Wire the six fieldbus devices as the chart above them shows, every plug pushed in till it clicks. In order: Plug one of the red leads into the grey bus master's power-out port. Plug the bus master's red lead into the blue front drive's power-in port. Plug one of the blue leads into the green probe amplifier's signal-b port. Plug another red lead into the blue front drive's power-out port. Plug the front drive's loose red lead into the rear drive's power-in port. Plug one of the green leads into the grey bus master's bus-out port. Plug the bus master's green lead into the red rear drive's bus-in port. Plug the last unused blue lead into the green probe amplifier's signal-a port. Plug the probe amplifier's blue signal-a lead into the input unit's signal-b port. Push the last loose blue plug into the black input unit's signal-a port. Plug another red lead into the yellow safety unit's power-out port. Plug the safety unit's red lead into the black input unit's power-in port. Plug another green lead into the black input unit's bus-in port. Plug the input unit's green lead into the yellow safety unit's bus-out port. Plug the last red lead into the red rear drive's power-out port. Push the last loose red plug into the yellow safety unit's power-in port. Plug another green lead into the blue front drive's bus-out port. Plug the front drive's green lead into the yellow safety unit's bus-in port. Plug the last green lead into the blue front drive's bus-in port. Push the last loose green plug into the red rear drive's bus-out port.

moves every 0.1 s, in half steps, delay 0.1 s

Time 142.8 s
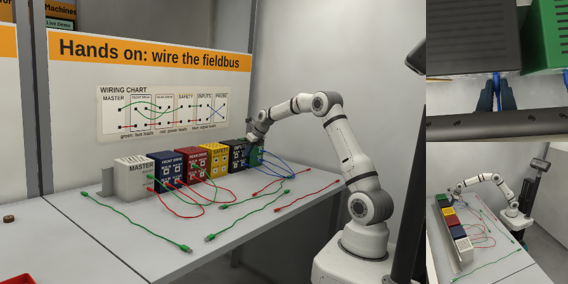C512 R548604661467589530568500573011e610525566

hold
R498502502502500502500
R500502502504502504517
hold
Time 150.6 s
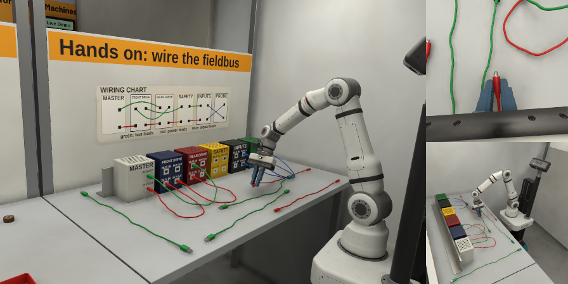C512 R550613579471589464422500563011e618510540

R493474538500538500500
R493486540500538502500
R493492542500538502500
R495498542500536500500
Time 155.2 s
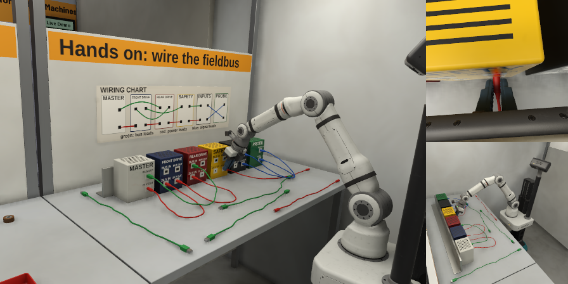C512 R522617634467589530568500573011e598524556

R498500500504500504517
hold
hold
hold
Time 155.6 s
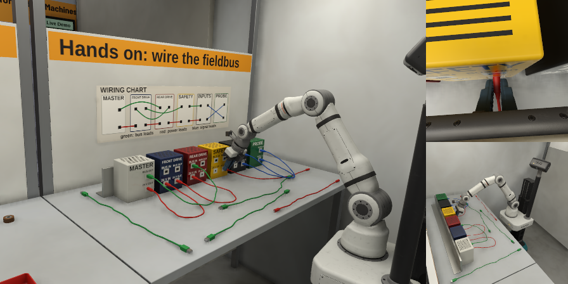C512 R522617634466588532568500573020e599523555

hold
hold
R502496498
R511482493
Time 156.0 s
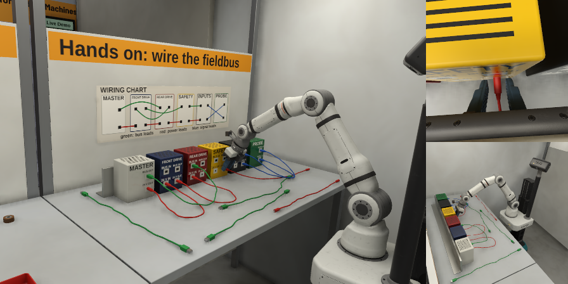C512 R522617634466588532568500573028e599523555

R521466484
R536452479500506500500
R549446482500514500500
R570452497500522500500
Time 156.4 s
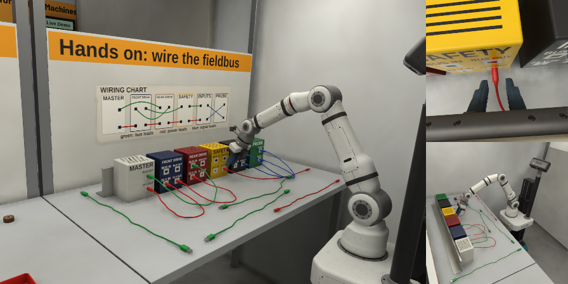C512 R529608630467588534572500570028e606517549

R589462517500528500500
R596478531500532498500
R595488539500534498500
R591496543500536500500
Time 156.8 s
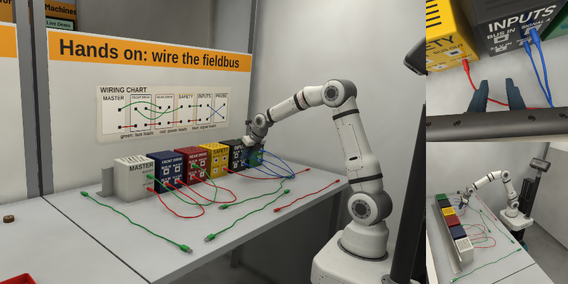C512 R549602636476588541586500551028e615513545

R587498543500536500500
R583500540500536500500
R581500540500536498500
R581498540500538498500
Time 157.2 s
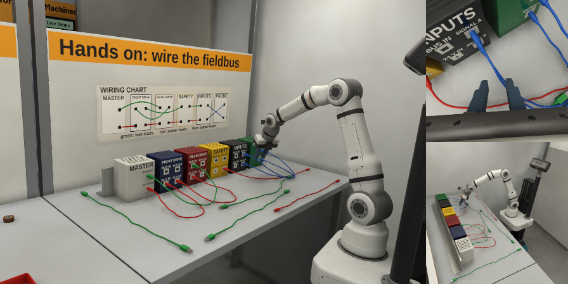C512 R568602645487588545597500526028e619512546

R579498540500538500500
R577500538500536500500
R575500538500536500500
R575498538500536498500
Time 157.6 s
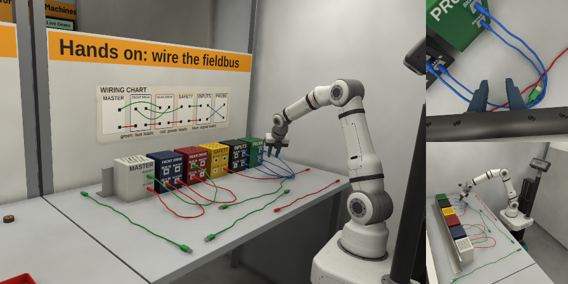C512 R585602654500588547600501498028e622513550

R577498540500536498500
R579498540500536500500
R579498540500536500500
R581498540502536500500
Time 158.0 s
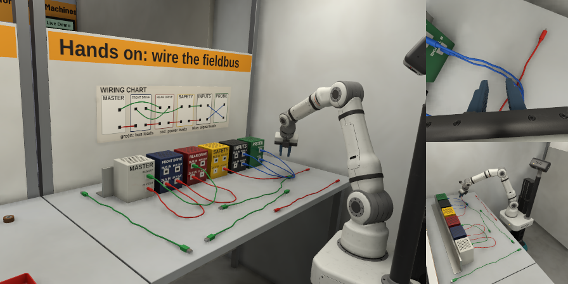C512 R602601662513589545596500471028e624515555

R583500540502536498500
R587500543500536498500
R591500545500536500500
R591510545500534500500
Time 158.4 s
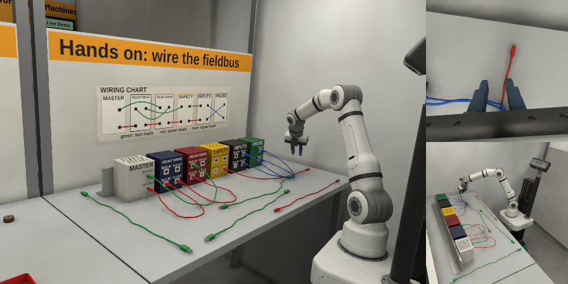C512 R621602672525588540584500446028e628519564

R585524544500532500500
R567540541500528498500
R550552534500522498500
R528558524502512500500
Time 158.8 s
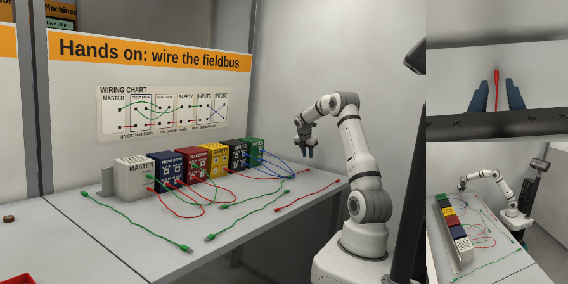C512 R636610681533588533571500430028e631527575

R511556515502504500500
R501546508
R498536504
R498520500
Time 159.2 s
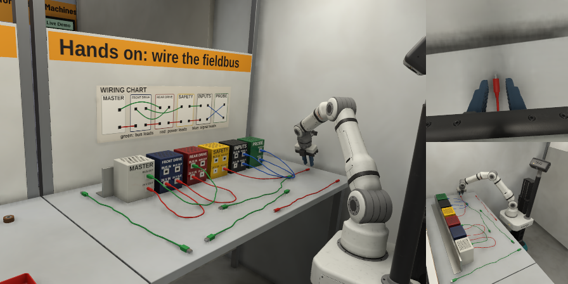C512 R637620683534588533570500428028e630531580

R500506500500500500500
hold
hold
R498500500
R496502500
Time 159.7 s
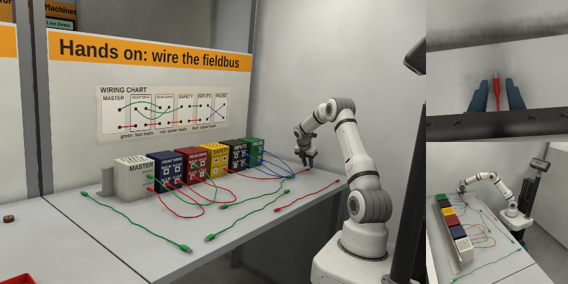C512 R637621683534588533570500428028e630531580

R494506500
R496510500
R498510498
R498510498
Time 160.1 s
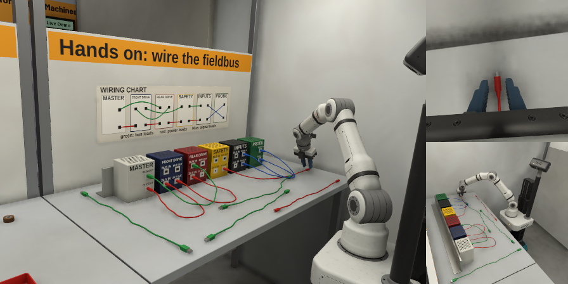C512 R636623683534588533570500428028e630532581

R498508500
R500510500
R500508500
R500506500
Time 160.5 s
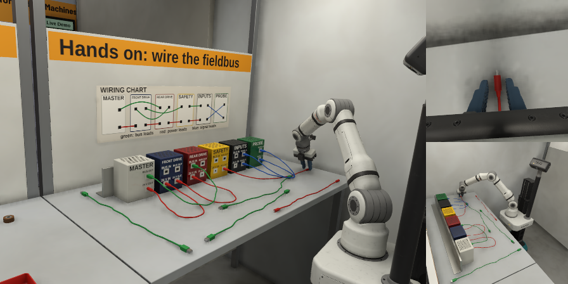C512 R636625683534588533570500428028e630533581

R500506500
R500506500
R500506500
R500508500
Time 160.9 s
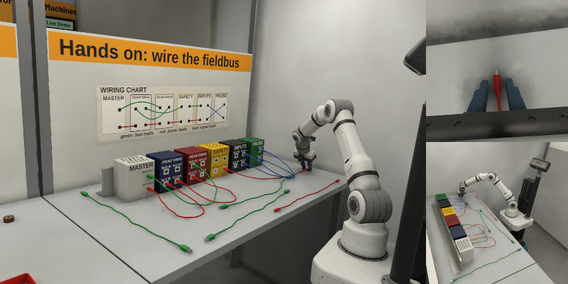C512 R636626683534588533570500428028e630533582

R500500500
hold
hold
hold
hold
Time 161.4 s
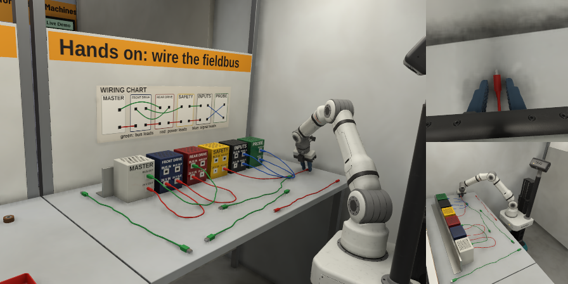C512 R636626683534588533570500428028e630533582

hold
R500500500500500500472
hold
hold
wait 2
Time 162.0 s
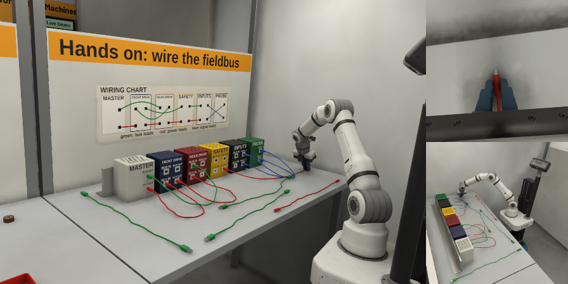C512 R636626683534588533570500428011e630533582

hold
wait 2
R506480494
R513456489
R517432483
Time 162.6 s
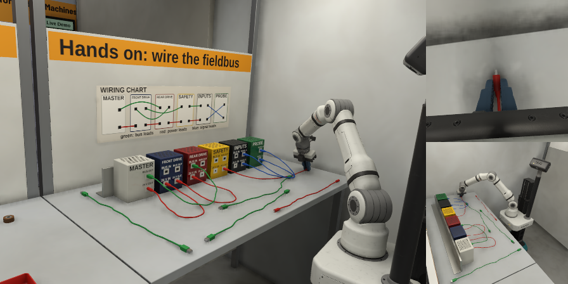C512 R637623682534588533570500428010e630531579

R520420479
R522410472500496500500
R523408460500490500500
R519420439498484500500
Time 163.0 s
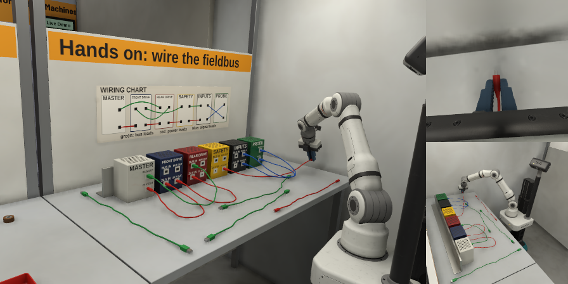C512 R641605677533588534571501430010e634521568

R514438421498478500500
R507460406500474500500
R502478398500472500500
R496492395498470498500
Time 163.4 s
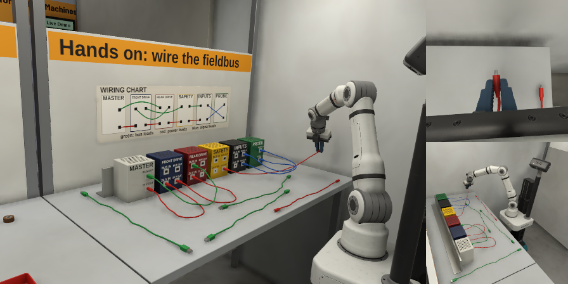C512 R644593659526588539583501444010e637510546

R490498397498468500500
R475502398498466500500
R461502401498464500500
R444504412498462500500
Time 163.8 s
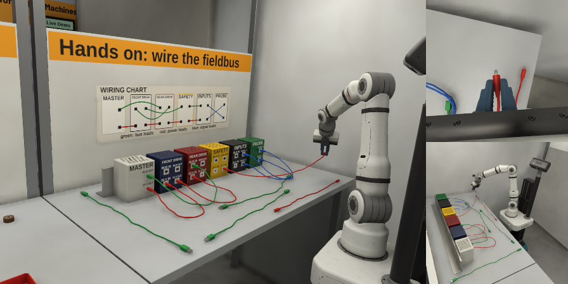C512 R640593636516588545594500466010e639504523

R427506424500462502500
R412508443500462502500
R403508461498462500500
R397508478498462500500
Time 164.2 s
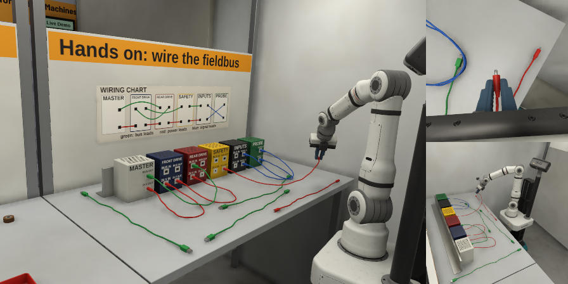C512 R624594621503588548600500494010e640504511

R392510490498462502500
R390510500500462502500
R389510506500460502500
R387512508500460502500
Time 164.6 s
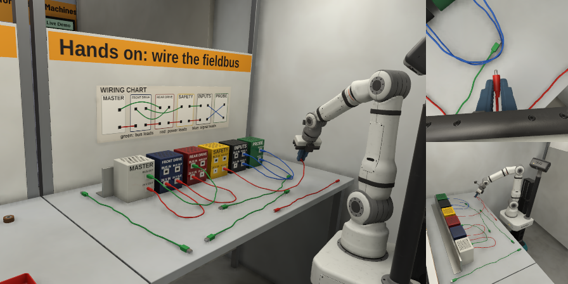C512 R601597619490588546597499522010e638504516

R387514512500462502500
R386518518500464500500
R390524522500464500500
R397532532498466502500
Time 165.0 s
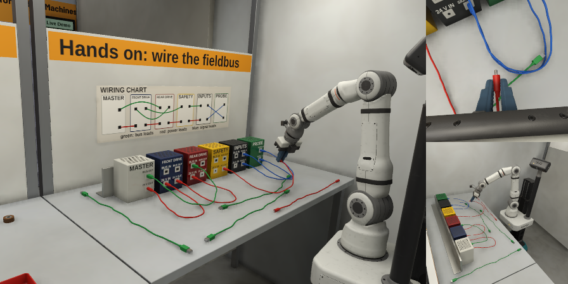C512 R577600621478588542587499549010e631505528

R406540545498468502500
R415548558500472502500
R425552563502476502500
R435548559502480502500
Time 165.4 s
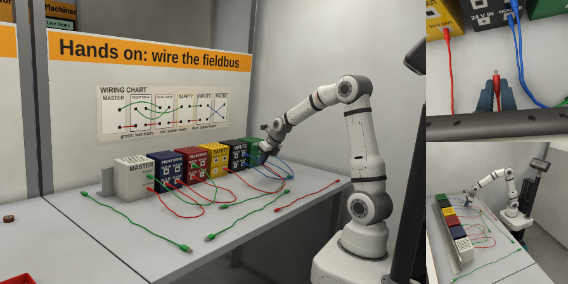C512 R558609631469588535574500567010e619512545

R442540554500486500500
R448528548
R455518541
R466508532
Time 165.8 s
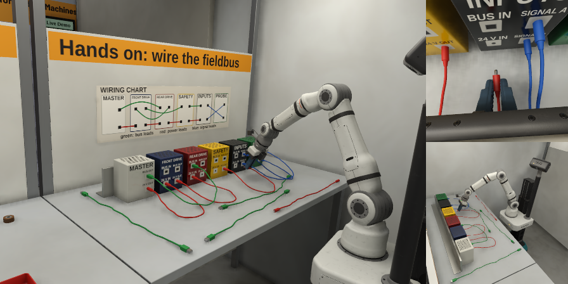C512 R546617642466589532568500573010e610520557

R476504524
R487502513
hold
hold
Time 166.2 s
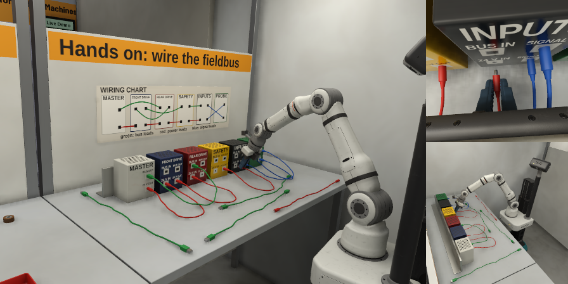C512 R542618646466588532568500573010e608522560

hold
hold
R498500502
R494500506
R489500511
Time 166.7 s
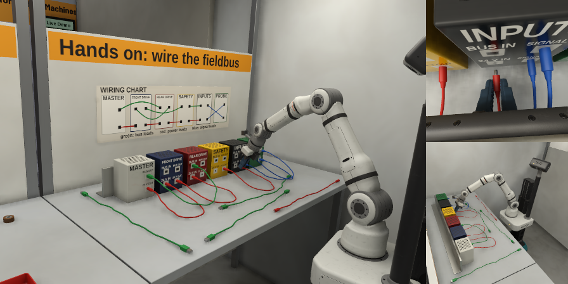C512 R541618647466588532568500573010e607522560

R485500513
R485500513
R485500513
R485500515
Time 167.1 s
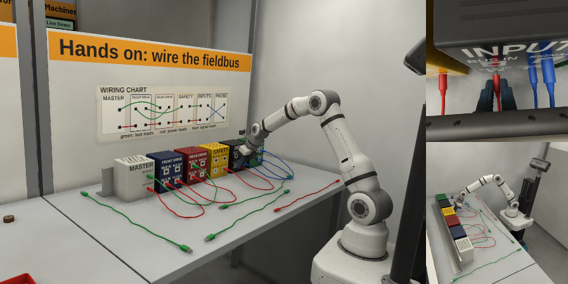C512 R539618649466589532568500573010e606524562

R487500513502500502500
R487500513
hold
R489500511
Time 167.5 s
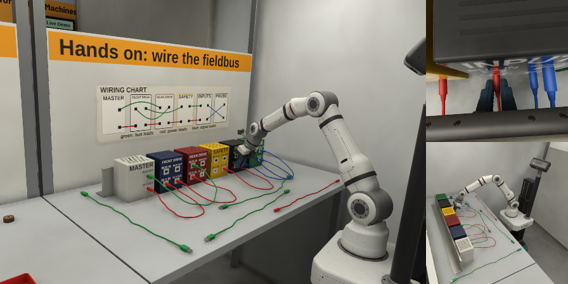C512 R538618650466589531568500573010e605525563

hold
R487500513
R485500515
hold
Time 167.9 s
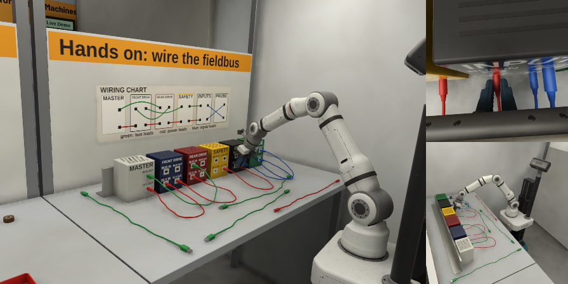C512 R538618650467589531568500573010e605526564

hold
R498502502502500502500
R500500502504500504520
hold
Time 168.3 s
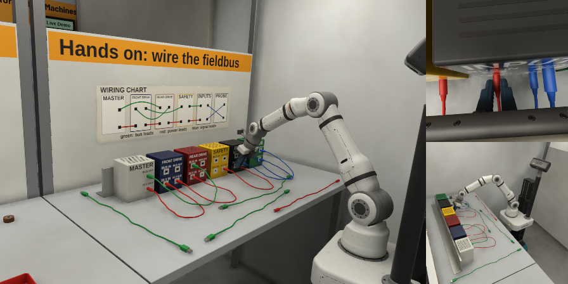C512 R538618650467589531568500573010e605525563

R500500502504500502500
hold
hold
hold
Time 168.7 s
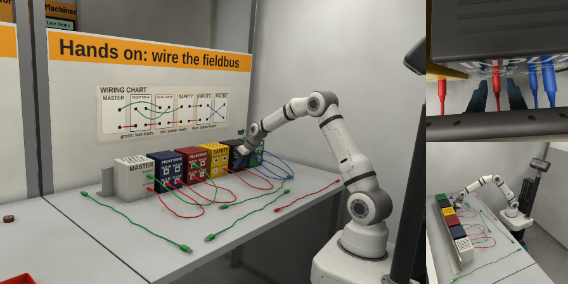C512 R538618650466588532568500573030e605525563

R500496498
R509482491
R519466481
R532450470500508500500
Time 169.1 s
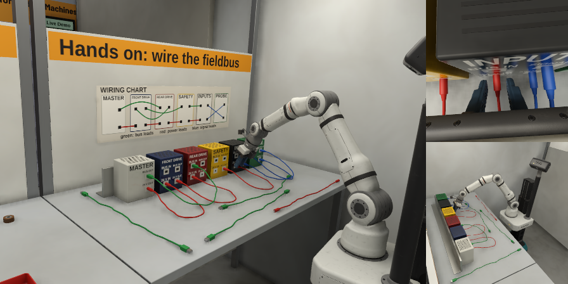C512 R539615649466588533568500573030e607522560

R539440465500520500500
R543440457500528500500
R546448451498534500500
R548460449498536500500
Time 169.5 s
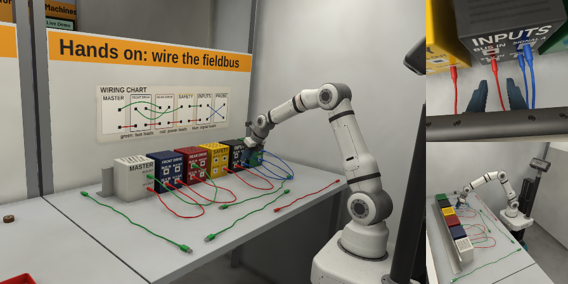C512 R548603640471588538579500561030e615513547

R548470449500538500500
R546480449500538500500
R544488449500536500500
R544494451498536498500
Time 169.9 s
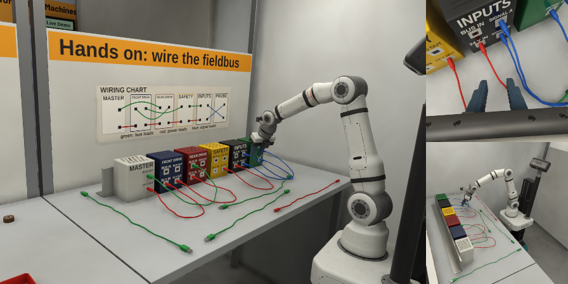C512 R558597629482588544593500537030e622508535

R542498451498538498500
R542502453500538500500
R542504451500538500500
R542504451498538500500
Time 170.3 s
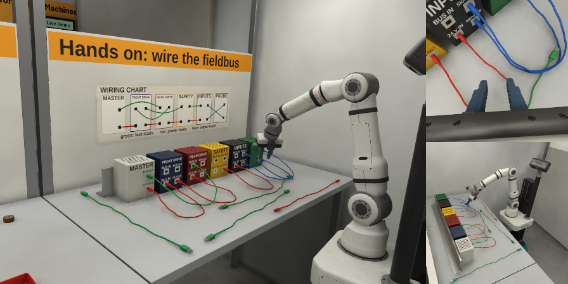C512 R567597619496588547600500509030e626506527

R540506451498536500500
R542506451500536500500
R544506449500538500500
R544510447498538500500
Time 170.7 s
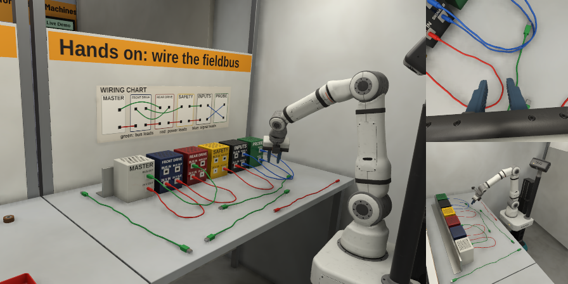C512 R577598608509588547598500481030e631504521

R544516445498536500500
R546522443500536500500
R548530441500536500500
R540548451498534500500
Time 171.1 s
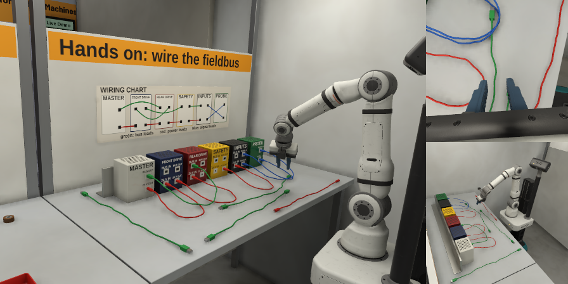C512 R587602595521588543589501455030e635504516

R527564464498528500500
R507566484
R494558502500504500500
R489548509
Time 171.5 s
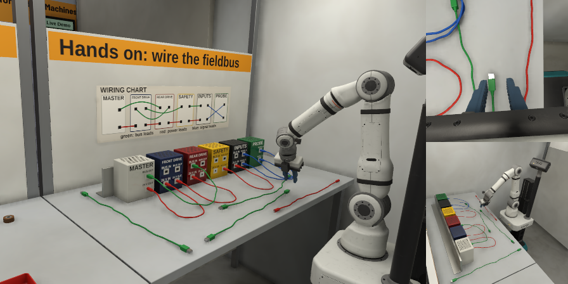C512 R591615589528588538581500441030e629505521

R489536509
R494518506
hold
R500500500
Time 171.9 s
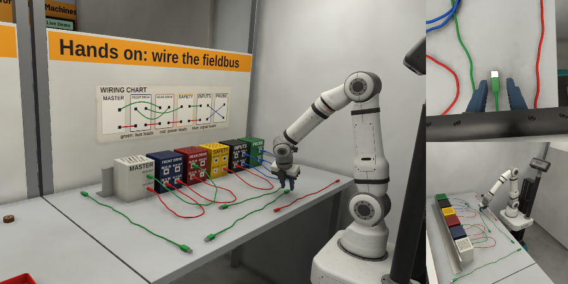C512 R589621591528588538581500441030e625506525

hold
hold
R498502502
R498506502
R498508502
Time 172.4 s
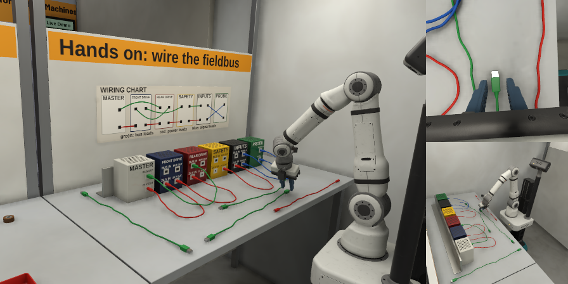C512 R589622591528588538581500441030e624506525

R498508502
R498508500
R498510500
R500510500
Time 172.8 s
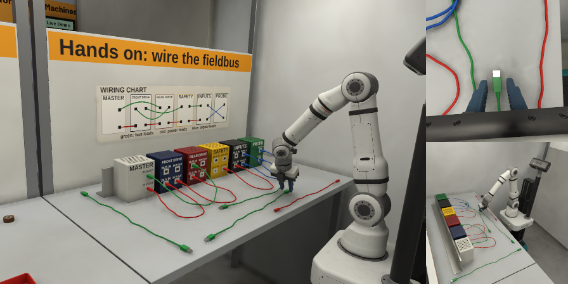C512 R589624591528588538581500441030e622506527

R500508500
R500508500
R500506500
R500506500
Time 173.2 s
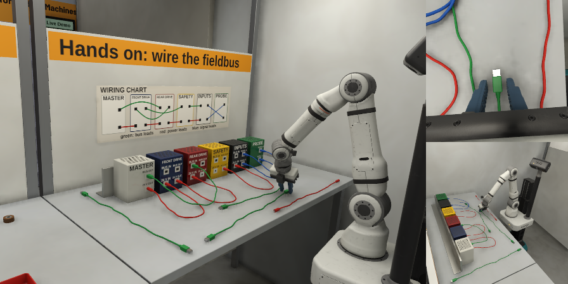C512 R589626591528588538581500441030e621507528

R500506500
R500500500
hold
hold
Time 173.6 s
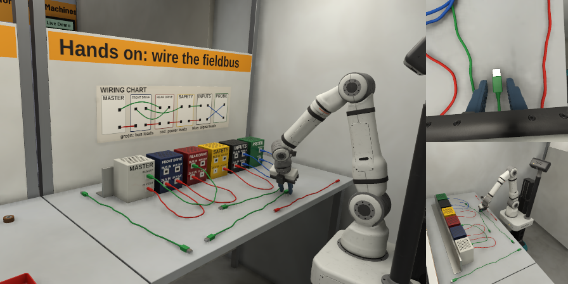C512 R589626591528588538581500441030e621507528

hold
hold
hold
R502500500500500500470
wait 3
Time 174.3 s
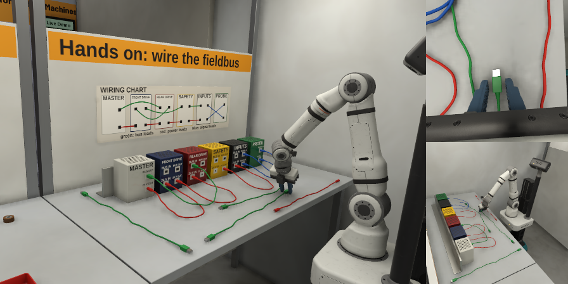C512 R589626591528588538581500441018e621507528

hold
hold
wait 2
R498480502500496500500
R494458506500492500500
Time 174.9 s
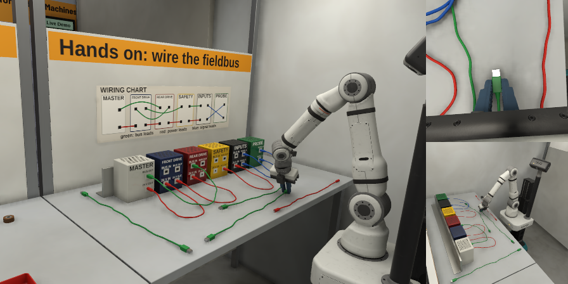C512 R589626591528588538581500441014e622506527

R489442517500482500500
R480438529500472500500
R473444538500466500500
R469454542500464500500
